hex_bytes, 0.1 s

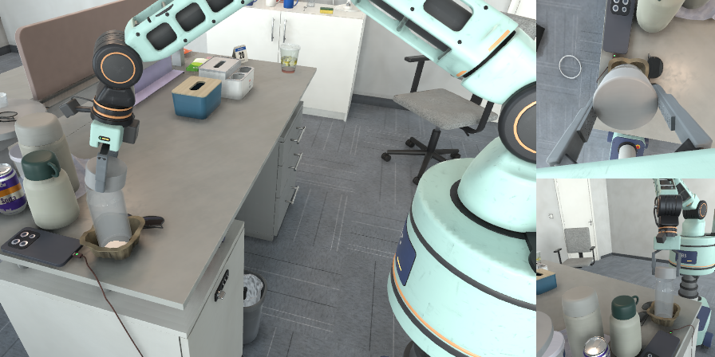R -292 423 617, -26 97 -2, -7 0 100, 71. Camera 613, 3 56 83, 100 -5 0

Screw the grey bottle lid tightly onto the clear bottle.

81F806809800800800466
